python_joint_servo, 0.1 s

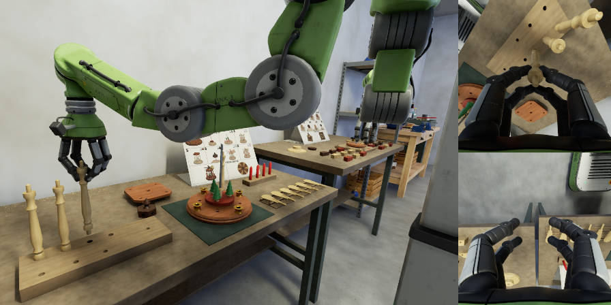R joints 70 -1 79 37 113 156 -47, 242 -630 1020, 0 0 -100, 0 100 0, 46, tips 18 -31 147, 18 31 146, -18 31 146, -18 -31 146. L joints 25 10 55 48 120 148 -40, 530 400 966, 0 -1 -100, 71 71 -1, 8, tips 18 13 146, 18 -11 146, -18 -6 143, -18 6 143. Torso joints 752. Base. Camera -99 512 1160, 71 -66 -22, -67 -74 5
right.servo_j([1.217, -0.010, 1.384, 0.646, 1.972, 2.724, -0.816])
right.gripper.move(0.046)
right.move_thumb(0.018, -0.031, 0.147)
right.move_index(0.018, 0.031, 0.146)
right.move_middle(-0.018, 0.031, 0.146)
right.move_ring(-0.018, -0.031, 0.146)
left.servo_j([0.430, 0.178, 0.952, 0.839, 2.094, 2.591, -0.700])
left.gripper.move(0.008)
left.move_thumb(0.018, 0.013, 0.146)
left.move_index(0.018, -0.011, 0.146)
left.move_middle(-0.018, -0.006, 0.143)
left.move_ring(-0.018, 0.006, 0.143)
torso.move(0.752)
base.move(0.000, 0.000, 0.000)

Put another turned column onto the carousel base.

right.servo_j([1.217, -0.009, 1.382, 0.646, 1.973, 2.723, -0.816])
right.gripper.move(0.047)
right.move_thumb(0.018, -0.032, 0.147)
left.servo_j([0.398, 0.123, 1.010, 0.850, 2.062, 2.628, -0.716])
left.gripper.move(0.000)
left.move_thumb(0.018, 0.001, 0.140)
left.move_index(0.018, 0.007, 0.137)
left.move_middle(-0.018, 0.006, 0.138)
left.move_ring(-0.018, -0.006, 0.138)
